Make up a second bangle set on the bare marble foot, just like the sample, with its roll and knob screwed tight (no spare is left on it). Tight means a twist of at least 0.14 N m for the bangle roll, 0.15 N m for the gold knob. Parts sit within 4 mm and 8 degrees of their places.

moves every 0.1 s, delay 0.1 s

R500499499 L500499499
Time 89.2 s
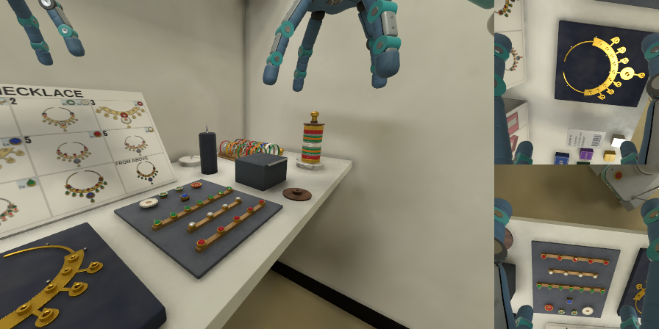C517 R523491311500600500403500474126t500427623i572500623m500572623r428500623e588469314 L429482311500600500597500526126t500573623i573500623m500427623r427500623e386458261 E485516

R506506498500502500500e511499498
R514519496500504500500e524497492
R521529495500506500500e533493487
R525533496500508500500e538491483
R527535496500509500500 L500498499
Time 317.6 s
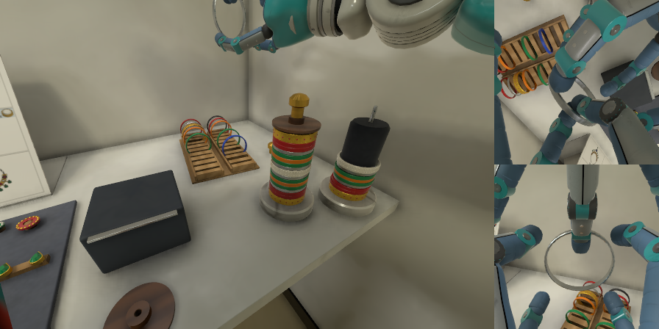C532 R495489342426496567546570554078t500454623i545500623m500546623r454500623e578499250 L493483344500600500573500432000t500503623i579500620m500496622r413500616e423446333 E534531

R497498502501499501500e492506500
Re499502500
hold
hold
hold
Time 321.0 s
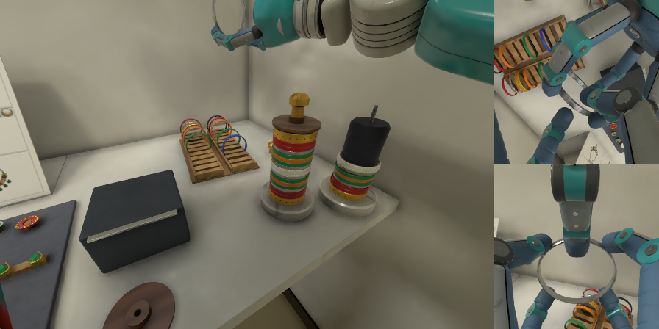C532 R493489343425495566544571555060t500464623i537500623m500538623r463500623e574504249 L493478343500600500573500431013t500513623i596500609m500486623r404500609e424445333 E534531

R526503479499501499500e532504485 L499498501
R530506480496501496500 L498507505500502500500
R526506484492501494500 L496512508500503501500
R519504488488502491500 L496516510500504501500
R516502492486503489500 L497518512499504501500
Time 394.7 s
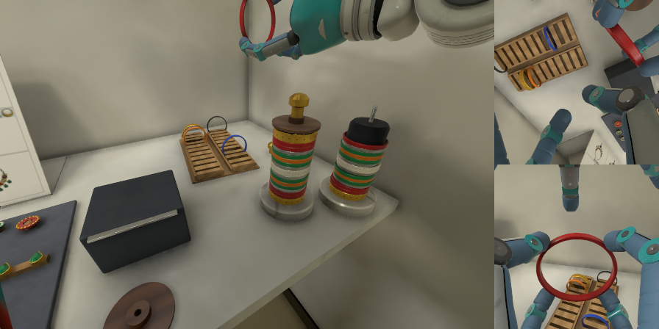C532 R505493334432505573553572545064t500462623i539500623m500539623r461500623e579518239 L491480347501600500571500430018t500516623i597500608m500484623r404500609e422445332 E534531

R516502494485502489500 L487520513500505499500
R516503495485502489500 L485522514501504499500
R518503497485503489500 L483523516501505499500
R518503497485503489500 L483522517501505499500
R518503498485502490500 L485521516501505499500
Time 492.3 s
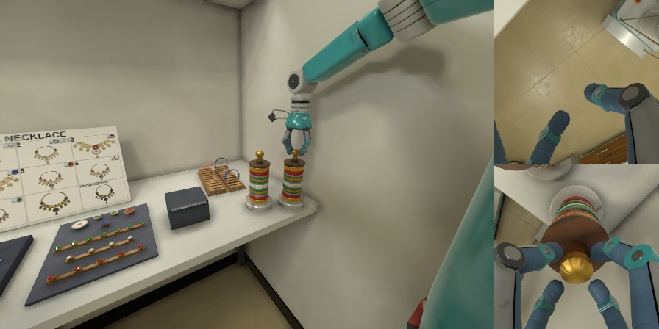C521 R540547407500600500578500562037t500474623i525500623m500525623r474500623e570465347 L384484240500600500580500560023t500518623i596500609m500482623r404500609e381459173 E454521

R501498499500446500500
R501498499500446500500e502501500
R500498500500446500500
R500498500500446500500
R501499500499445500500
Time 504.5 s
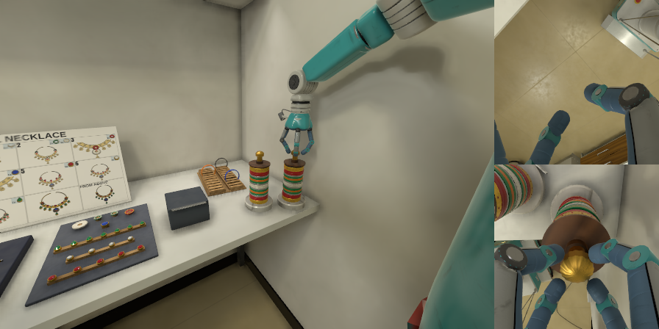C521 R540547407500600500600500495035t500475623i525500623m500524622r475500623e569464347 L384484240500600500580500560023t500518623i596500609m500482623r404500609e381459173 E454521

R500497500500446500500
R501498499500446500500
R501499500500446500500m500501500
R501499500500446500500e501503500
R500498500500445500500
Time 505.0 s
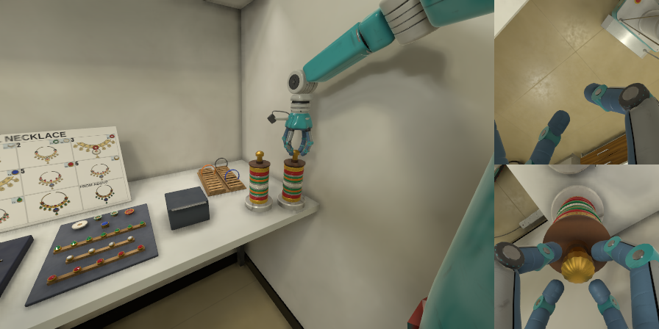C521 R540547407500600500556500583038t500474623i526500623m500525623r474500623e570466347 L384484240500600500580500560023t500518623i596500609m500482623r404500609e381459173 E454521

R499497499500445500500
R501498499500446500500e502502500
R502499499500446500500
R501498500500446500500
R501498500500446500500e501502500
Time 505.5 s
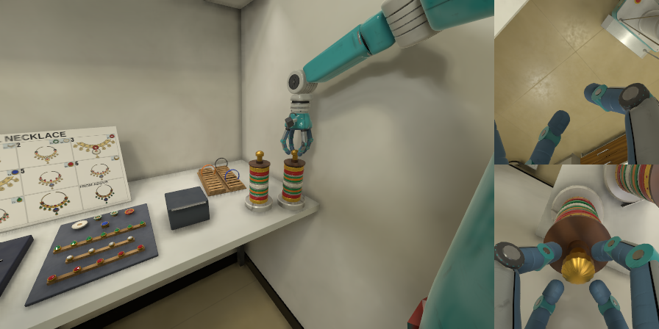C521 R540547407500600500467500594038t500474623i526500623m500526623r474500623e571467347 L384484240500600500580500560023t500518623i596500609m500482623r404500609e381459173 E454521

R501498500500446500500
R500497499500446500500
R500498499500446500500
R501499499500446500500e500501501
R501499499500450500500
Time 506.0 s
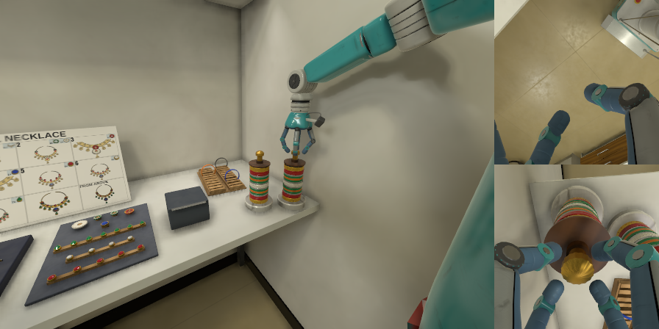C521 R540547407500600500401500510038t500474623i526500623m500526623r474500623e573468347 L384484240500600500580500560023t500518623i596500609m500482623r404500609e381459173 E454521

R500498499500468500500
hold
hold
hold
hold
Rt500503500i496500500m500496500r504500500
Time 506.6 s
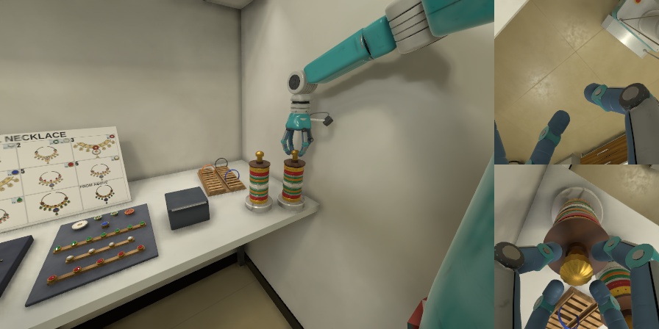C521 R540547407500600500404500472038t500474623i526500623m500526623r474500623e573469347 L384484240500600500580500560023t500518623i596500609m500482623r404500609e381459173 E454521

R501498500t500511500i489500500m500488500r512500500
Ri489500500r512500500
R500498500t500511501i489500500m500489500r508500500
Rt500502498i494500496m500492495r508500495
Rt500510492i482500488m500480487r520500487
Rt500515489i477500484m500474482r526500482
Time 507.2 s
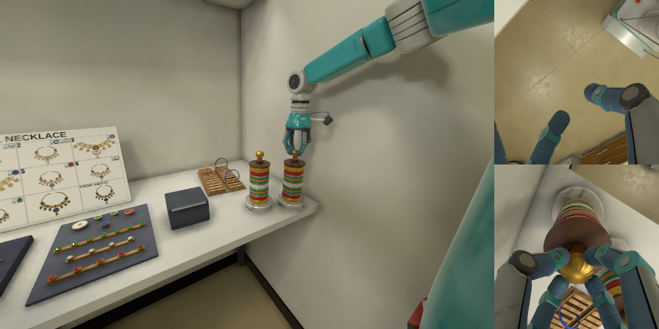C521 R540547407500600500404500472024t500482624i518500624m500519624r481500624e572469347 L384484240500600500580500560023t500518623i596500609m500482623r404500609e381459173 E454521

R501498499t500512493i482500489m500479488r521500488
Rt500511494m500480489r520500489
R501500499
R502502499500504500500
R502502499500523500500t500512493i481500489m500479488r521500488
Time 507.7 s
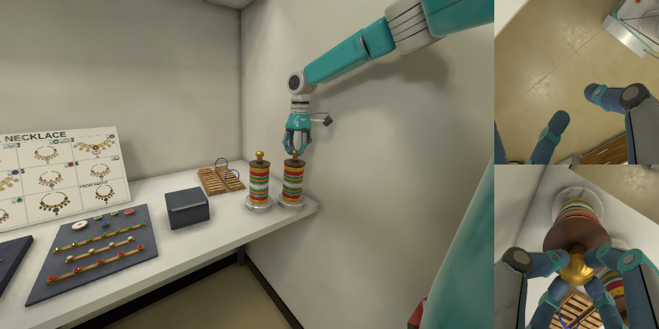C521 R540548407500600500404500473022t500483622i517500622m500518622r482500622e573469347 L384484240500600500580500560023t500518623i596500609m500482623r404500609e381459173 E454521

R502502500500543500500t500514492i478500487m500476485r524500485
R501502500499552500500t500516491i475500485m500473483r527500483e496498500
R501502500499555500500t500517490i474500483m500472482r528500482
R501502500500555500500
R502502500500555500500
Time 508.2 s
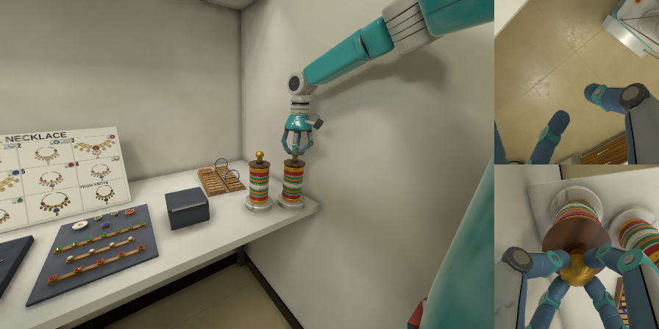C521 R540548407500600500411500545021t500483621i517500622m500518622r482500622e572469347 L384484240500600500580500560023t500518623i596500609m500482623r404500609e381459173 E454521

R502502500500555500500e495497502
R501502500500555500500
R501503500500555500500
R502503500499555500500
R502503500499555500500
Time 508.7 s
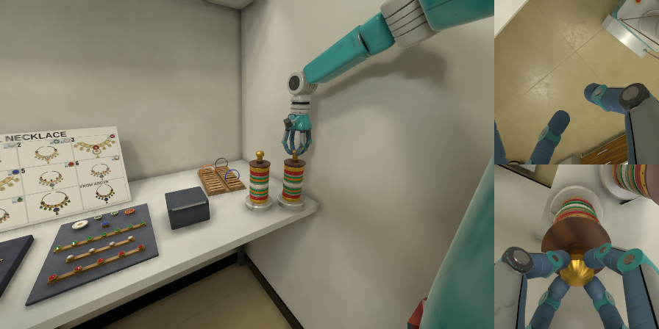C521 R540548407500600501492499600021t500483621i517500621m500518622r482500622e571467347 L384484240500600500580500560023t500518623i596500609m500482623r404500609e381459174 E454521

R502502500500555500500e496496501
R502502500500554500500
R502503500500554500500
R502503500500555500500
R502502499499555500500e495497501
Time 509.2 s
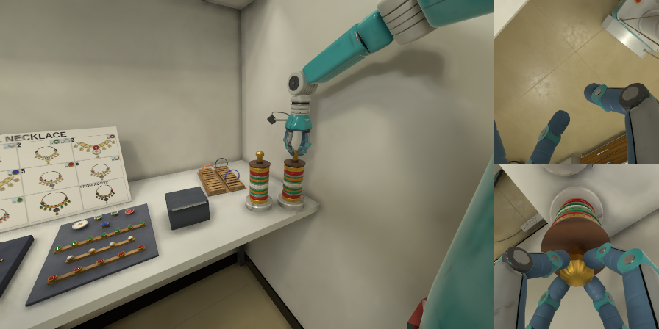C521 R540548407499600501587500550021t500483621i517500621m500518622r482500622e569465347 L384484240500600500580500560023t500518623i596500609m500482623r404500609e381459174 E454521

R502502499499555500500
R502502499500555499500
R502502499500555499500
R502502499500551500500e495498501
R502502499500532500500
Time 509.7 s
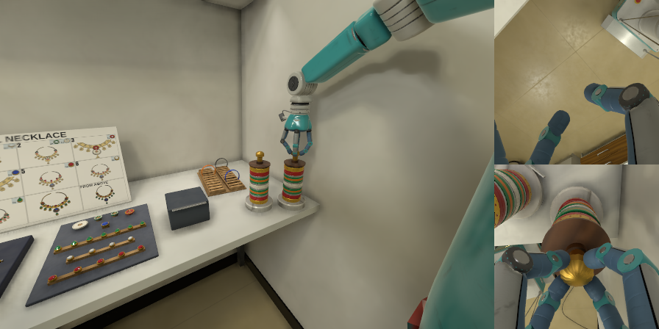C521 R540548407500600500588500452021t500483621i517500621m500518622r482500622e567463347 L384484240500600500580500560023t500518623i596500609m500482623r404500609e381459173 E454521

R502502499500512500500
hold
hold
R502500499t500513493i480500489m500478488r521500488
R502499499t500505498i493500497m500492497r508500497
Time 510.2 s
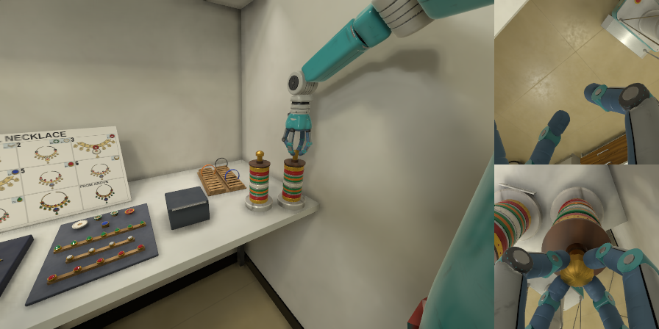C521 R540548407500600500577501436022t500483621i517500621m500518622r482500622e567463347 L384484240500600500580500560023t500518623i596500609m500482623r404500609e381459173 E454521

R501497499t500499500i501500500m500501500r499500500
R501496498500497500500t500498500i502500500m500502500r498500500
R502497498500480500500t500497500i503500500m500503500r497500500
R501497498500461500500t500498500m500503500
R501497499500453500500i502500500r498500500
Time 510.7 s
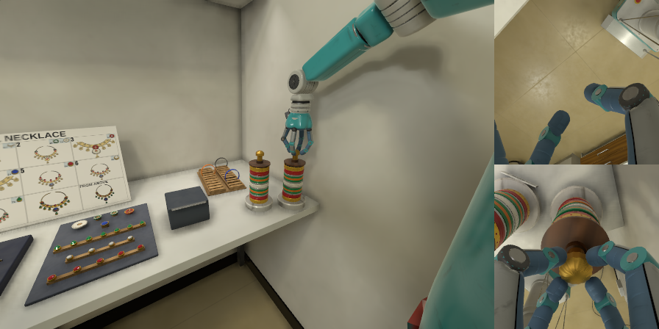C521 R540547407500600500588500453028t500479622i520500622m500521622r479500623e568462347 L384484240500600500580500560023t500518623i596500609m500482623r404500609e381459173 E454521

R501498500500452500500t500499499e500502501
R500498500500452500500
R500498500500452500500
R501499499500452500500t500499501i502500500m500502500r498500500
R501499500500452500500t500498501i503500500r497500500
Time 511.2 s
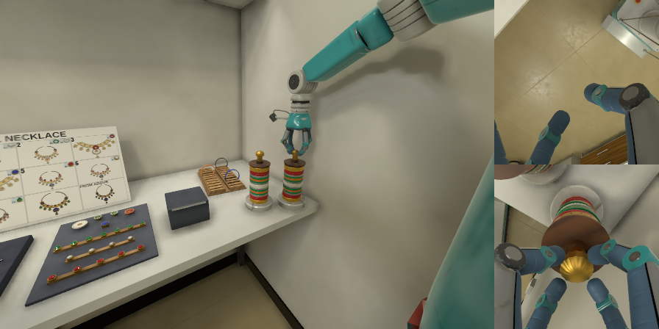C521 R540547407500600500591500542032t500478621i522500622m500523623r478500623e569464347 L384484240500600500580500560023t500518623i596500609m500482623r404500609e381459173 E454521

R500498500500452500500t500498502i503500501m500502501e501501499
R500498500500452500500t500498501m500502500
R500498499500452500500
R501498499500452500500t500499500i501500500m500501500
R501498499500452500500i501500500e502502500
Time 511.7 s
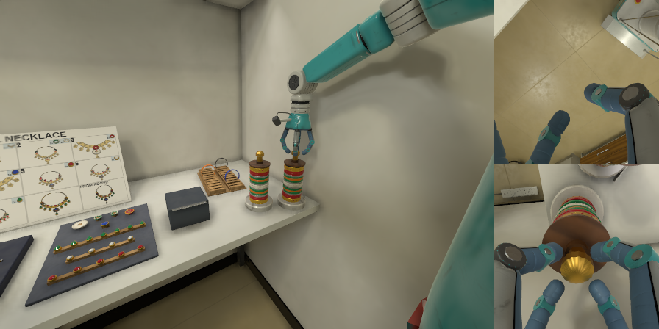C521 R540547407500600500514500599037t500475623i525500623m500525623r475500623e571467347 L384484240500600500580500560023t500518623i596500609m500482623r404500609e381459173 E454521

R501498499500455500500
R500497499500472500500
hold
hold
hold
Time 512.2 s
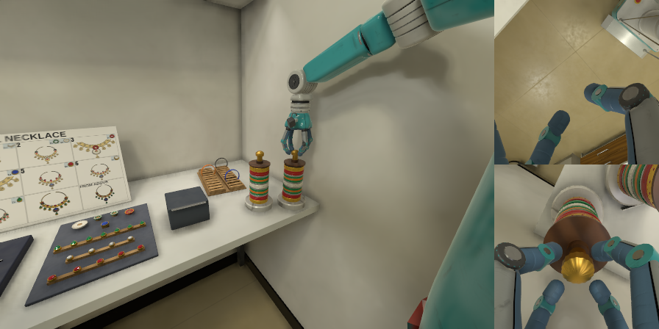C521 R540547407500600500471500596038t500474623i526500623m500526623r475500623e571467347 L384484240500600500580500560023t500518623i596500609m500482623r404500609e381459173 E454521

Rt500508500i492500500m500492500r507500500
R499499499t500512500i489500500m500488500r511500500
Rt500512500i488500500m500488500r511500500
R500499500t500501499i497500499m500497499r502500499
R500502500t500508494i487500492m500485491r513500492
R500505500500503500500t500517489i476500484m500474483r524500484
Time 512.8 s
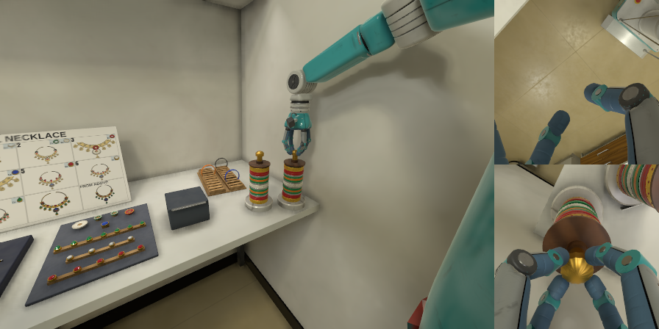C521 R540547407500600500471500596023t500482623i518500623m500519623r481500623e571467347 L384484240500600500580500560023t500518623i596500609m500482623r404500609e381459173 E454521

R500504499500522500500t500521487i472500481m500471480r528500481e496499501
R501503499500543500500t500520488i474500483m500472482r527500483e496498501
R501503499500553501500
R501503499500555500500t500519489
R501503499499555500500e495499501
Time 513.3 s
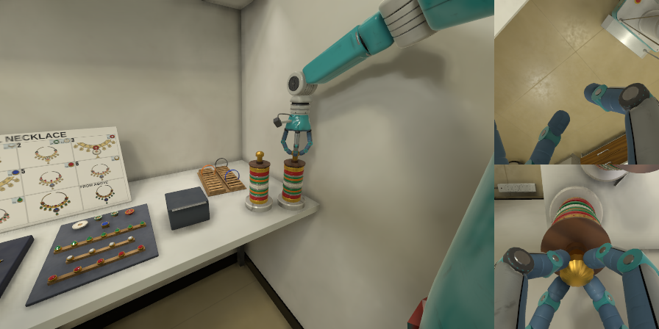C521 R540548407500600501543499590021t500483622i517500622m500518622r482500621e570467347 L384484240500600500580500560023t500518623i596500609m500482623r404500609e381459173 E454521

R501503499499555500500
R501503499500555500500
R501503499500556500500e496498501
R501503499500556500500
R501503499500552500500
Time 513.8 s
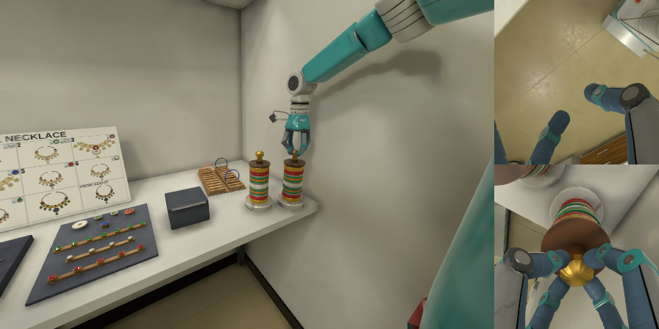C521 R540548407500600501600500509021t500483622i517500622m500518622r482500621e568464347 L384484240500600500580500560023t500518623i596500609m500482623r404500609e381459173 E454521

R501503499499533500500
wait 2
R501503499500502500500
hold
R501502499t500515492i480500489m500478488r521500489
R501500499t500505498i493500497m500492497r508500497
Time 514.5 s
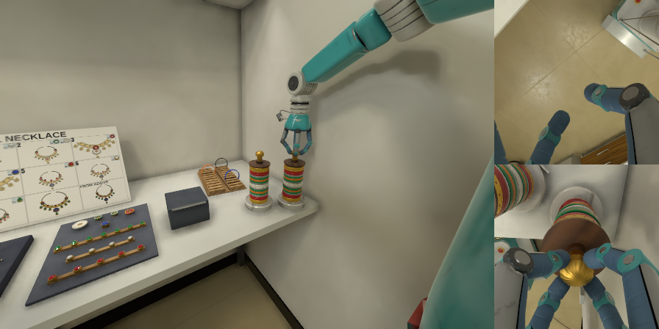C521 R540548407500600500598500482021t500483622i517500622m500518622r482500621e568464347 L384484240500600500580500560023t500518623i596500609m500482623r404500609e381459173 E454521

R501497499t500499500i501500500m500501500r499500500
R501496499t500498500i502500500m500502500r498500500
R501494500t500497500i502500500m500503500r497500500
R500484500t500497500i503500500m500503500r496500500e500492499
R499473498t500487500i512500500m500512500r488500500e503484497
R498466491t500486501i515500501m500514501r486500501
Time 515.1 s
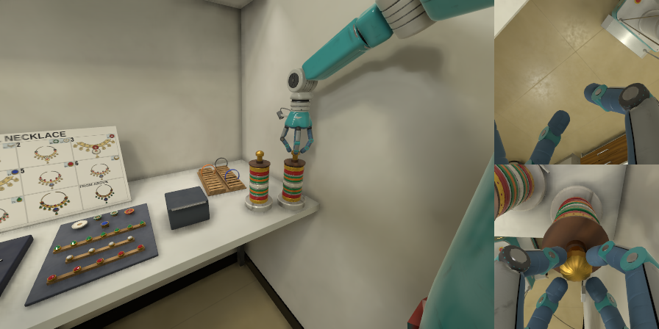C521 R540543407500600500598500480030t500478622i521500622m500522623r478500622e569460346 L384484240500600500580500560023t500518623i596500609m500482623r404500609e381459173 E454521

R496464482t500488501r488500501
R490467470m500507500
R485473461
R485478461i502500500
R487483467
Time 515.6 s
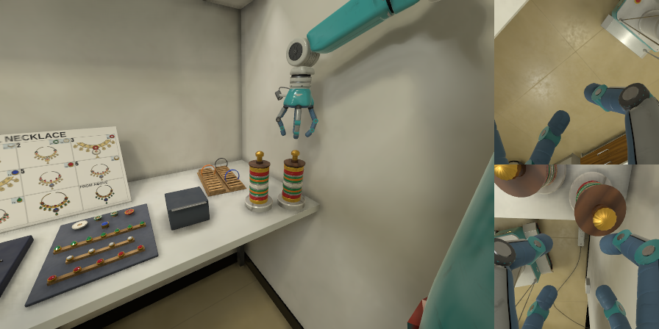C521 R534527393500600500598500480058t500464623i535500623m500535623r465500623e580449340 L384484240500600500580500560023t500518623i596500609m500482623r404500609e381459173 E454521

R493490480
R498496493
hold
hold
hold
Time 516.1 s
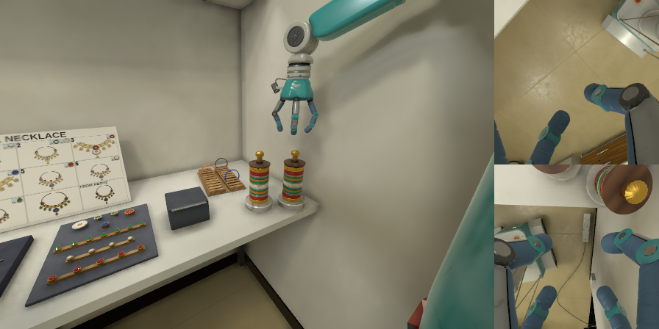C521 R532524386500600500598500480058t500464623i536500623m500536623r464500623e582448339 L384484240500600500580500560023t500518623i596500609m500482623r404500609e381459173 E454521

hold
hold
hold
hold
hold
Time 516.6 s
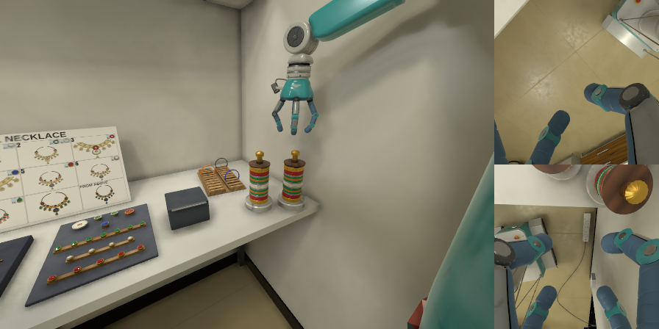C521 R532524386500600500598500480058t500464623i536500623m500536623r464500623e582448339 L384484240500600500580500560023t500518623i596500609m500482623r404500609e381459173 E454521

hold
hold
hold
hold
hold
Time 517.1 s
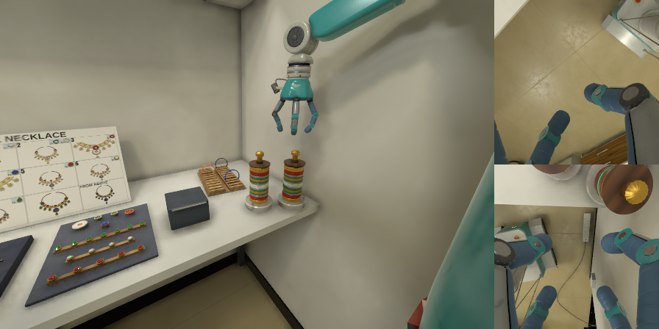C521 R532524386500600500598500480058t500464623i536500623m500536623r464500623e582448339 L384484240500600500580500560023t500518623i596500609m500482623r404500609e381459173 E454521

done
